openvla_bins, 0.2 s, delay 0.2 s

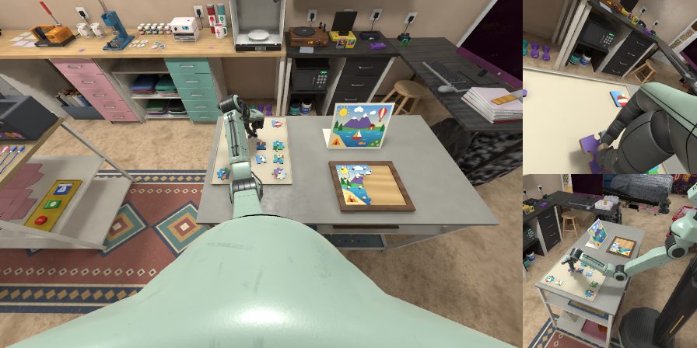R -44 -228 920, 2 54 84, 66 -64 40, 0, tips 19 40 148, 22 65 150, 8 54 77, -14 51 68. Base. Head 0 57. Camera 722, -1 -54 -84

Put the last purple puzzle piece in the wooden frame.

154 146 114 128 118 112 0 128 128 128 128 128 128 128 128 128 128 128 128 128 128 128 128 128
